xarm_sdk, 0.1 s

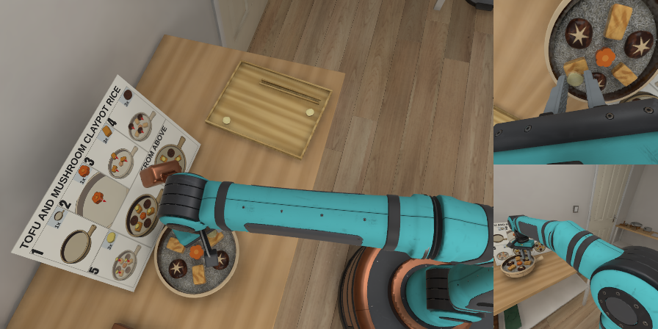R 714 51 111, 0 -1 -100, 68 74 -1, 26. Camera 528 192 898, 17 -37 -91, -97 -25 -8
arm.set_servo_cartesian([714.0, 51.4, 111.1, -179.6, 0.1, 137.3])
arm.set_gripper_position(201)

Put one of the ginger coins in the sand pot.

arm.set_servo_cartesian([713.5, 52.9, 95.4, -179.8, 0.0, 137.3])
arm.set_gripper_position(180)
